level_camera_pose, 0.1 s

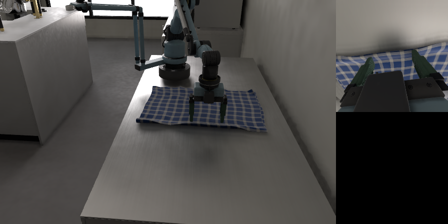R 134 502 852, 0 100 0, -100 0 8, 94. Camera 540, 0 49 87, 100 0 0
R533626463500600500400500508094

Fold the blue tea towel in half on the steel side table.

R535622465500600500400500503094
